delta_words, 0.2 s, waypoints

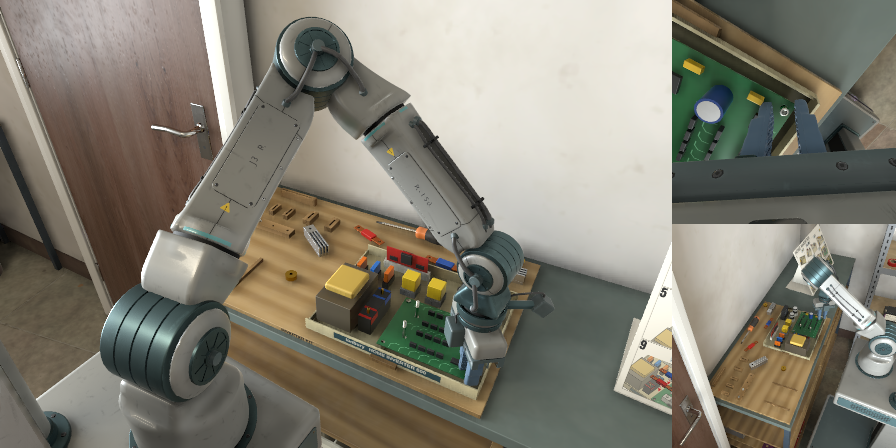R 196 660 525, 0 100 1, 9 1 -100, 20. Base. Camera 702, -1 57 82, 100 2 0

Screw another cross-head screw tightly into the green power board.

R left 1 up 6 near 1 ccw 26 close 4 B500500500
